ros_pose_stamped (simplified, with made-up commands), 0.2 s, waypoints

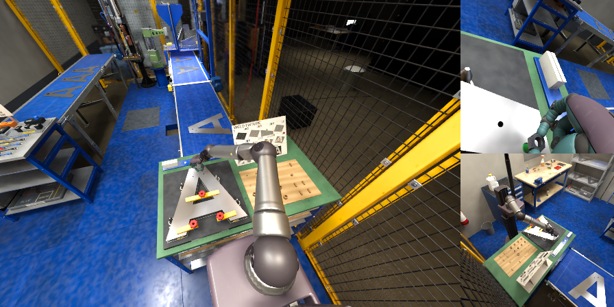R 694 155 71, 0 0 -100, 62 78 0, 8, tips 18 31 106, 18 63 107, 6 45 63, -10 43 56, -22 41 51. Base. Camera 21 130 896, 66 -20 -72, -29 -96 0
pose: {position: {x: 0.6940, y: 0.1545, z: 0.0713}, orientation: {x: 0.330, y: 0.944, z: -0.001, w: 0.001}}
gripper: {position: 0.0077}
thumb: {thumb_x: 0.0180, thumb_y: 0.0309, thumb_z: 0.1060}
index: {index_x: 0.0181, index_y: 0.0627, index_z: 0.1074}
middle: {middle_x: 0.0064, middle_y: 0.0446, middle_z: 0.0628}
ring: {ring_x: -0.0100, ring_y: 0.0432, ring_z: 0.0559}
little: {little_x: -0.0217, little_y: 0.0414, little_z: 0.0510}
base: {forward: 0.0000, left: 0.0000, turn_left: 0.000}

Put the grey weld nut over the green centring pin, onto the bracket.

pose: {position: {x: 0.6953, y: 0.1520, z: 0.0493}, orientation: {x: 0.326, y: 0.945, z: 0.000, w: 0.001}}
gripper: {position: 0.0000}
thumb: {thumb_x: 0.0179, thumb_y: 0.0352, thumb_z: 0.1037}
index: {index_x: 0.0191, index_y: 0.0564, index_z: 0.1048}
middle: {middle_x: 0.0064, middle_y: 0.0446, middle_z: 0.0627}
ring: {ring_x: -0.0102, ring_y: 0.0435, ring_z: 0.0557}
little: {little_x: -0.0210, little_y: 0.0405, little_z: 0.0517}
base: {forward: 0.0003, left: -0.0006, turn_left: 0.000}
